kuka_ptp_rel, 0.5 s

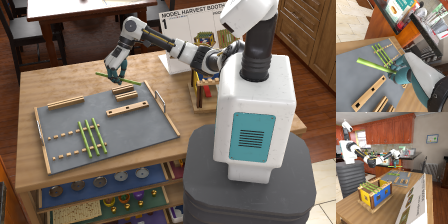R joints 26 52 86 81 -91 -51, 471 -447 196, 0 0 -100, 58 81 1, 0, tips 15 42 124, 23 52 125, 6 51 125, -10 41 58, -21 40 52. Torso joints 455. Base. Camera 66 767 1076, 13 -76 -64, -99 -16 -2

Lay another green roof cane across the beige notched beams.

PTP_REL {A1 -0.08, A2 0.10, A3 0.04, A4 0.12, A5 0.08, A6 -0.01}
SET_ring({ring_x -0.9, ring_y 1.0, ring_z -0.9})
SET_little({little_x -0.8, little_y 2.3, little_z -2.0})
SET_base({forward 0.0, left 0.1, turn_left -6.06})
